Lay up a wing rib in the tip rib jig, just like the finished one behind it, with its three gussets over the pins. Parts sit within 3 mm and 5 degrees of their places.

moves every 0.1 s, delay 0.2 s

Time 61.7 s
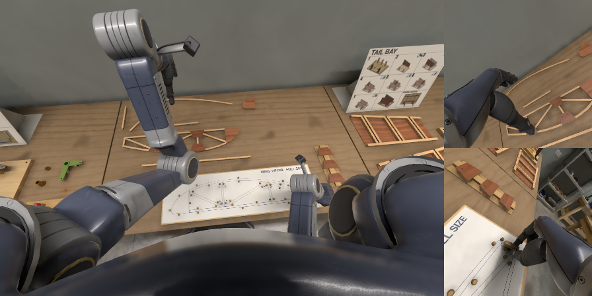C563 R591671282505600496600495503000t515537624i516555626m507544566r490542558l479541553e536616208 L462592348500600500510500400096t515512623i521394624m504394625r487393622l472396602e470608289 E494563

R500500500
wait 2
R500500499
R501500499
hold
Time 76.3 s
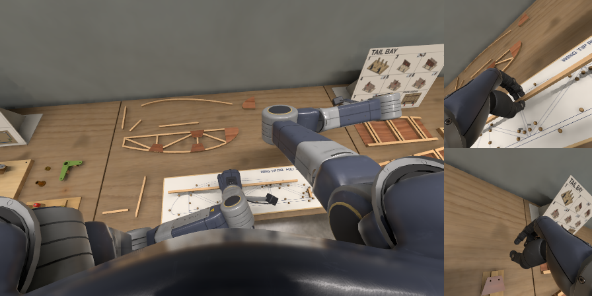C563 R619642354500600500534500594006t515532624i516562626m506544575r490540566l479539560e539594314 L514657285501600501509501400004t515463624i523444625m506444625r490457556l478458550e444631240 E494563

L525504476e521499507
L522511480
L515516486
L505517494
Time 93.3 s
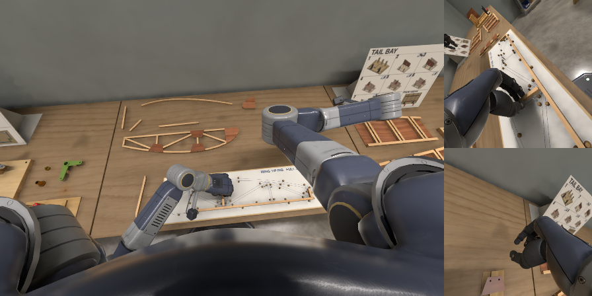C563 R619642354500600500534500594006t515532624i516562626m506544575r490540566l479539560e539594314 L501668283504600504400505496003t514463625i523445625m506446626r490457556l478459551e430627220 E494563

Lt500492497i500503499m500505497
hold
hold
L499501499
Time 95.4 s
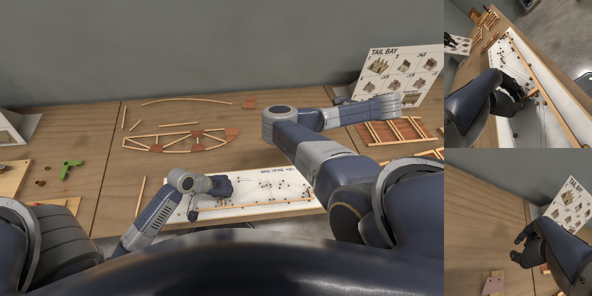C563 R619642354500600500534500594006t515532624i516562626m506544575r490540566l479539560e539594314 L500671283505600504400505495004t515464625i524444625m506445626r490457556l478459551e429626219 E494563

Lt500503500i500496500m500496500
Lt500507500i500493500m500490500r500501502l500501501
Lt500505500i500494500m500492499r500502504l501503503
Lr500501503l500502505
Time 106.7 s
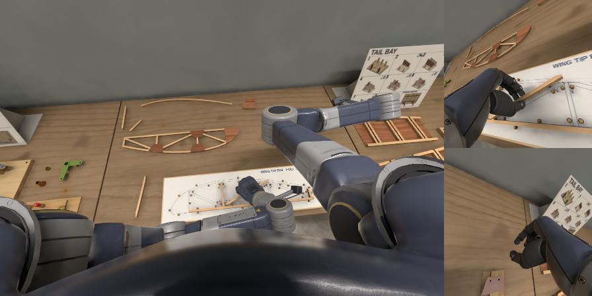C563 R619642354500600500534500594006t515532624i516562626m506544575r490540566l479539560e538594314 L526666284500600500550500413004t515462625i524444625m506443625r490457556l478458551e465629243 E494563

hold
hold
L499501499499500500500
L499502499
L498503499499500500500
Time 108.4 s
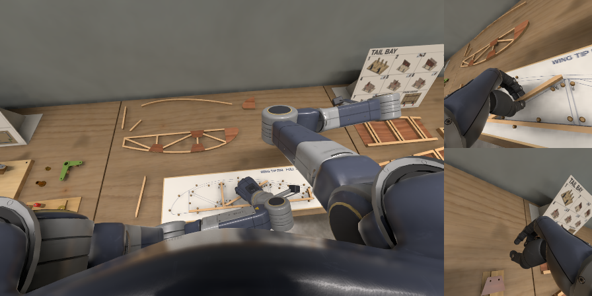C563 R619642354500600500534500594006t515532624i516562626m506544575r490540566l479539560e538594314 L526669284500600497550497414004t515462625i524444625m506443625r490457556l478458551e464629243 E494563

L499503499
L499504498
L499504499
L499503499
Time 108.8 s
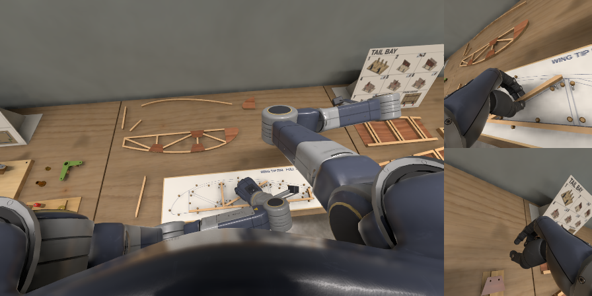C563 R619642354500600500534500594006t515532624i516562626m506544575r490540566l479539560e538594314 L526670284500600497550498414004t515463624i524444625m506444625r490457556l478458551e464629242 E494563

L499502499
L499501499
hold
L499500499
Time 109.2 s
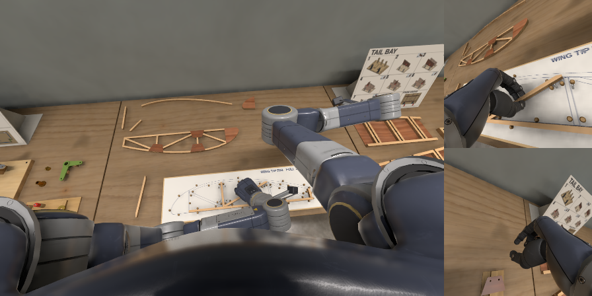C563 R619642354500600500534500594006t515532624i516562626m506544575r490540566l479539560e538594314 L526672284500600497550498414004t515463624i524444625m506444625r490457556l478458551e463629242 E494563

hold
hold
L499500498
hold
L499500498
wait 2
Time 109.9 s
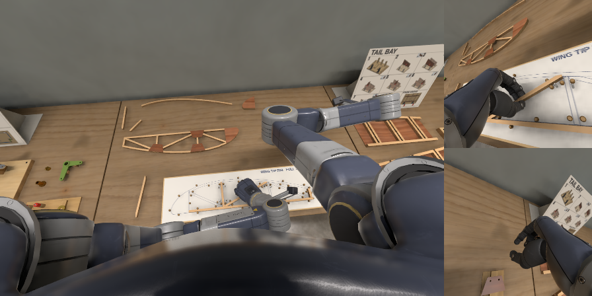C563 R619642354500600500534500594006t515532624i516562626m506544575r490540566l479539560e538594314 L526672284500600497550498414004t515463624i524444625m506444625r490457556l478458551e463629242 E494563

hold
Lt500493498i499503499m500503498
Lt500498500i500501500m500501500
Lt500501500i500499500m500499500
Lt500502500i500498500m500498500
Lt500503500i500497500m500497500
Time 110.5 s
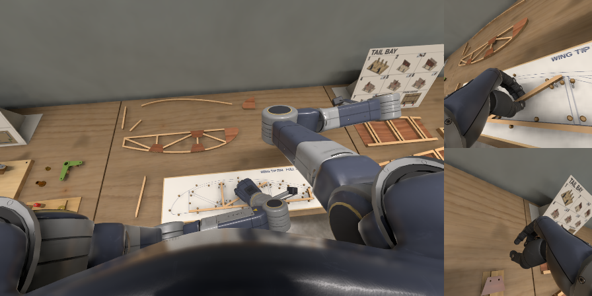C563 R619642354500600500534500594006t515532624i516562626m506544575r490540566l479539560e538594314 L526672284500600497550498414005t515463625i524443625m506443625r490457556l478458551e463629242 E494563

Lt500504500i500496500m500496500
Lt500506500i500494500m500495500r500501502l501502502
Lm500496500r500502506l500501503
Lr500500505l500502506
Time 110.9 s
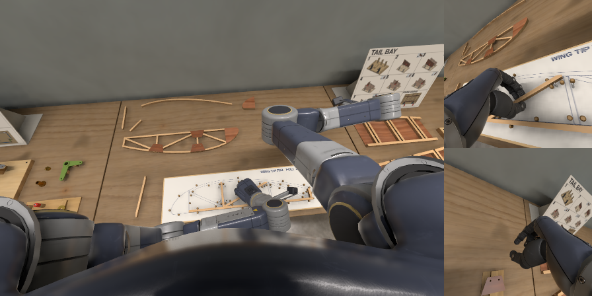C563 R619642354500600500534500594006t515532624i516562626m506544575r490540566l479539560e538594314 L526672284500600497550498414013t515467625i524439625m506439625r490457556l478458551e463629242 E494563

Lr500501503
Lm500499500r500500502l500500503
Lr500500502l500500502
Lr500500502
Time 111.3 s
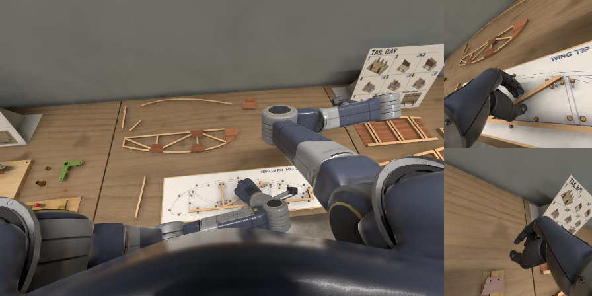C563 R619642354500600500534500594006t515532624i516562626m506544575r490540566l479539560e538594314 L526672284500600497550498414020t515471625i524436625m506435625r490459563l478460558e463629242 E494563

Lr500500502
Lr500500502l501500501
Lr500500502
Lr500501501e499501505
Le498500511
Le498500513
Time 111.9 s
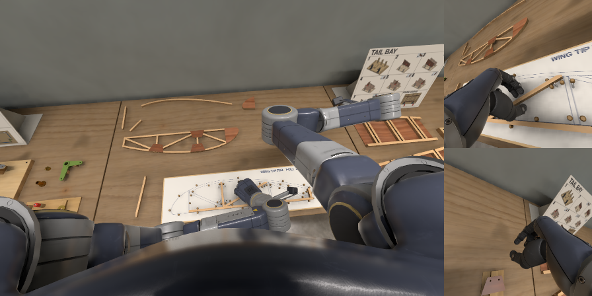C563 R619642354500600500534500594006t515532624i516562626m506544575r490540566l479539560e538594314 L526672284500600497550498414020t515471625i524436625m506435625r490459566l479461560e463629243 E494563

Le498499513
Le498499514
Le498498515
Le499498515
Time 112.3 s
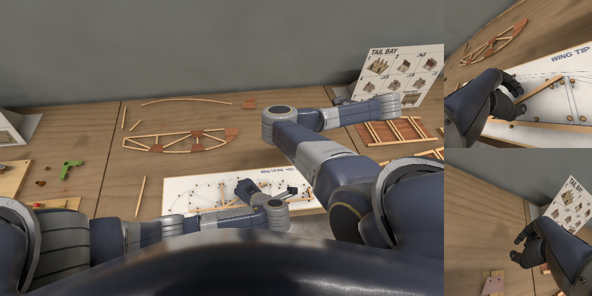C563 R619642354500600500534500594006t515532624i516562626m506544575r490540566l479539560e538594314 L526672284500600498550498414020t515471625i524436625m506435625r490460566l479461559e462629249 E494563

Le499498515
Le499497516
Le499496517
Le500495518
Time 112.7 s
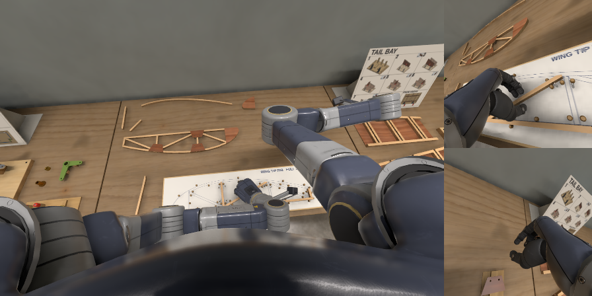C563 R619642354500600500534500594006t515532624i516562626m506544575r490540566l479539560e538594314 L526672284500600498550498414020t515471625i524436625m506435625r490460566l479461559e461628256 E494563

Le500495519
Le501494520
Le501492522
L500499499e502490523
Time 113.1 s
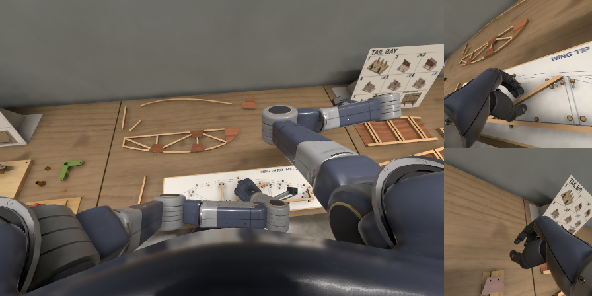C563 R619642354500600500534500594006t515532624i516562626m506544575r490540566l479539560e538594314 L526672284500600498550498414020t515471625i524436625m506435625r490460566l479461559e461626264 E494563

Le503489523
Le503488523
Le504486523
Le505485524
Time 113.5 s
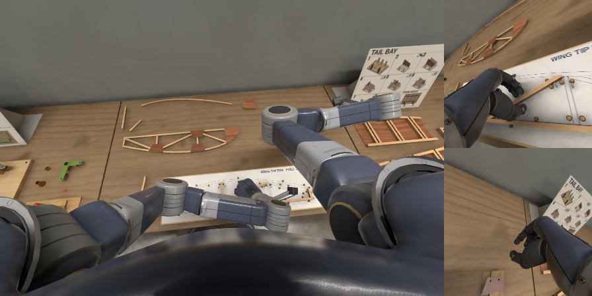C563 R619642354500600500534500594006t515532624i516562626m506544575r490540566l479539560e538594314 L526672284501600498550498414020t515471625i524436625m506435625r490460566l479461559e463621274 E494563

Le507483524
Le508481523
Le509479522
Le510478521
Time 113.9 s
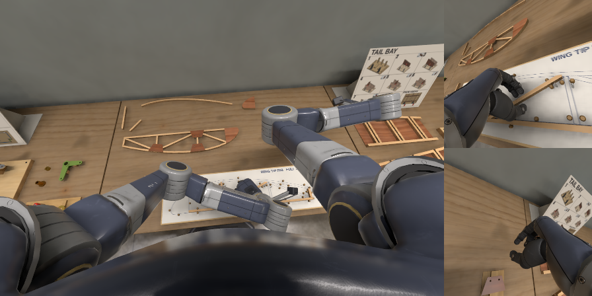C563 R619642354500600500534500594006t515532624i516562626m506544575r490540566l479539560e538594313 L526672283501600498550498414020t515471625i524436625m506435625r490460566l479461559e466614284 E494563

Le511477520
Le513476518
Le514474516
Le515473514
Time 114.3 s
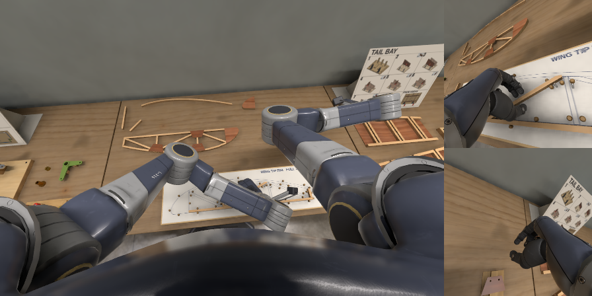C563 R619642353500600500534500594006t515532624i516562626m506544575r490540566l479539560e538594313 L526672283501600498550498414020t515471625i524436625m506435625r490460566l479461559e471604292 E494563

L499500499e516472512
L499495498e512476510
L499487498
L495476498500499500500
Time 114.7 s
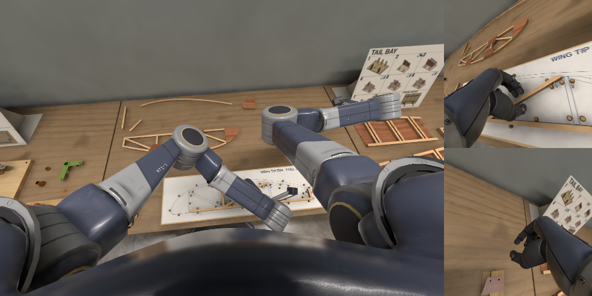C563 R619642353500600500534500594006t515532624i516562626m506544575r490540566l479539560e538594313 L526671283501600498550498414020t515471625i524436625m506435625r490460566l479461559e478593297 E494563

L487465499500497500500e490487513
L475469500500494500500
L461485502500490500500e473493514
L452497502500487501500
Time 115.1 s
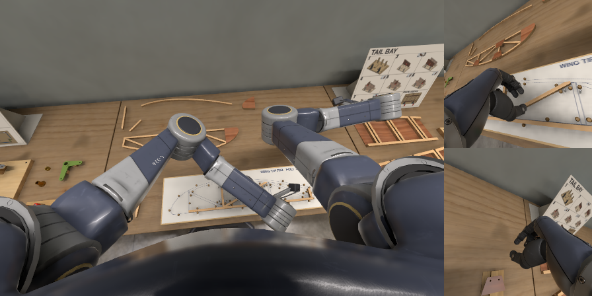C563 R619642354500600500534500594006t515532624i516562626m506544575r490540566l479539560e538594314 L520658283501600498554498416020t515471625i524436625m506435625r490460566l479461559e473588302 E494563

L448501502500487501500e461503510
L447502500500487500500
L446502500501486501500e455503505
L447502499500486501500e452506500
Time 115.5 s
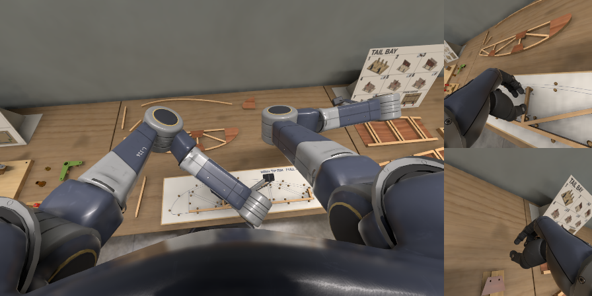C563 R619642353500600500534500594006t515532624i516562626m506544575r490540566l479539560e538594313 L498658285502600498570497428020t515471625i524436625m506435625r490460566l479461559e456589306 E494563

L449501499500487501500e444514491
L449500499500487501500e440516483
L449499499501487501500e441510480
L450498499501486501500e443502479
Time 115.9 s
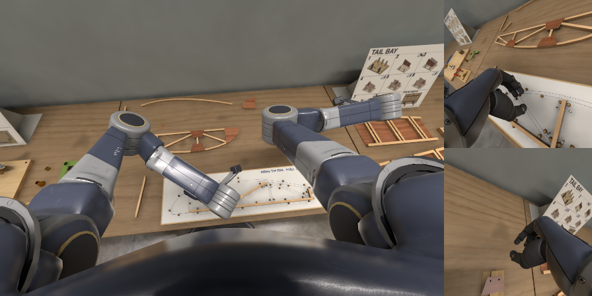C563 R619642353500600500534500594006t515532624i516562626m506544575r490540566l479539560e539594313 L475659285501600498583498444020t515471625i524436625m506435625r490460566l479461559e432594303 E494563

L451498500500486501500
L451499501500487501500e449487478
L452501500501487501500
L452501499501487501500e453483470
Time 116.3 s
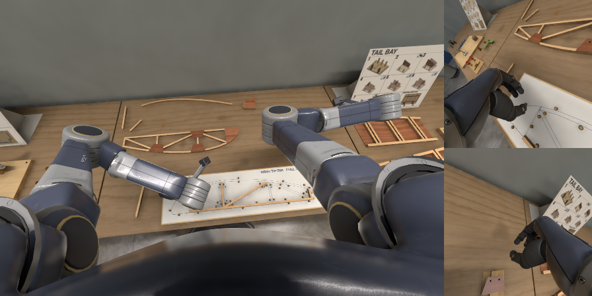C563 R619642353500600500534500594006t515532624i516562626m506544575r490540566l479539560e539594313 L454658285501600499593499462020t515471625i524436625m506435625r490460566l479461559e408591294 E494563

L450501501500487501500
L449501501500486501500e455481455
L448499500500486501500e458489441
L452504500501488500500e468496439
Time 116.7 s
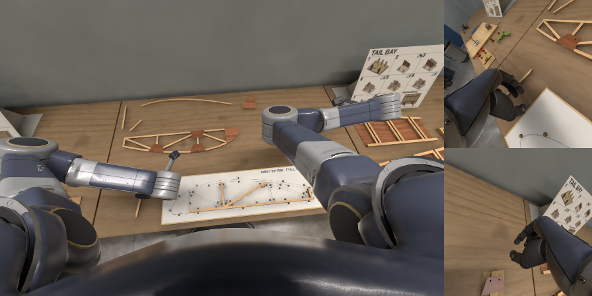C563 R619642353500600500534500594006t515532624i516562626m506544575r490540566l479539560e539594313 L432659286500600500598499482020t515471625i524436625m506435625r490460566l479461559e388584278 E494563

L460515501501490500500e482505448
L474522501500493501500e495514463
L489521500e504520477
L499515500
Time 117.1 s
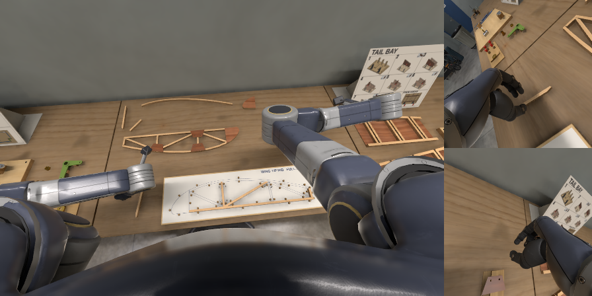C563 R619641354500600500534500594006t515532624i516562626m506544575r490540566l479539560e539594314 L415665287501600500600499497020t515471625i524436625m506435625r490460566l479461559e379584255 E494563

Le503508496
L501501499
hold
hold
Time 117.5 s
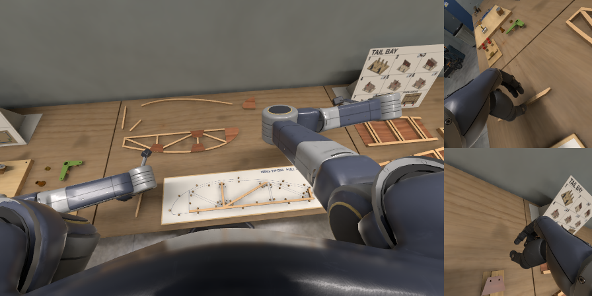C563 R619642354500600500534500594006t515532624i516562626m506544575r490540566l479539560e539594313 L414669287500600500600500497020t515471625i524436625m506435625r490460566l479461559e380589251 E494563

hold
hold
L501499500
hold
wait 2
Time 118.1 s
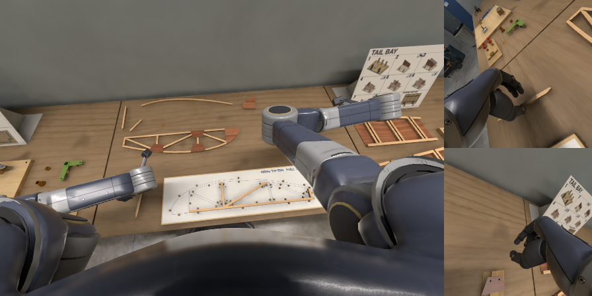C563 R619642354500600500534500594006t515532624i516562626m506544575r490540566l479539560e539594314 L414669287500600500600500497020t515471625i524436625m506435625r490460566l479461559e380589252 E494563

hold
R501498501501499500500
R503495504502499500500
R505491506504499499500e505503499
R506488509506499498500e507508497
R507485512507498499500e509509496
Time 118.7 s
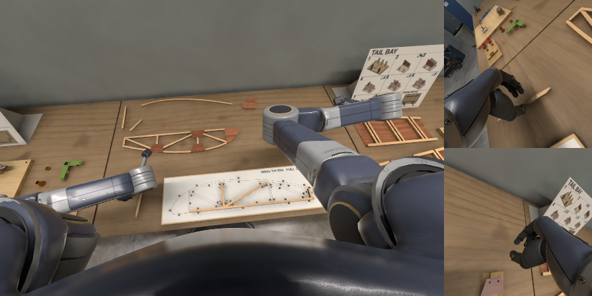C563 R620640355500600502533498595006t515532624i516562626m506544575r490540566l479539560e540594314 L415669287500600500600500497020t515471625i524436625m506435625r490460566l479461559e380589252 E494563

R507483514508497499500e513510495
R505481516508495499500e514511493
R503481518509494499500e515513492
R500480519510493499500e516514491
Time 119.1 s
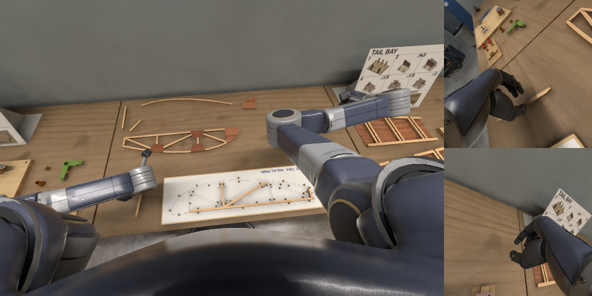C563 R623633362502599513529487595006t515532624i516562626m506544575r490540566l479539560e546599311 L414669287500600500600500497020t515471625i524436625m506435625r490460566l479461559e380589252 E494563

R495482519510491500500e517516489
R489483518509489501500e518516487
R484486516508488503500e519516485
R479490514507486504500e519515484
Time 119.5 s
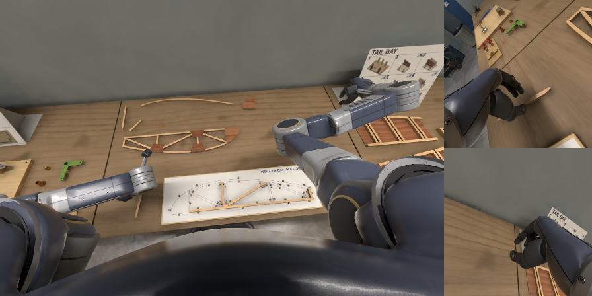C563 R622625371501596526516474595006t515532624i516562626m506544575r490540566l479539560e553605307 L414669287500600500600500497020t515471625i524436625m506435625r490460566l479461559e380589252 E494563

R477493512506485504500e520514484
R479493509504485502500e521511485
R485491507503485498500e523506488
R492489506503486494500e525502490
